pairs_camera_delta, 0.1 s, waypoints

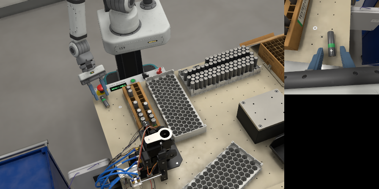R -175 3 1495, 40 90 16, -87 43 -25, 38. Camera 1144, -9 -65 -76

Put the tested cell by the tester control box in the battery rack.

position x=+0 y=+1 z=+2 rotation rx=-2.5 ry=+1.1 rz=-0.5
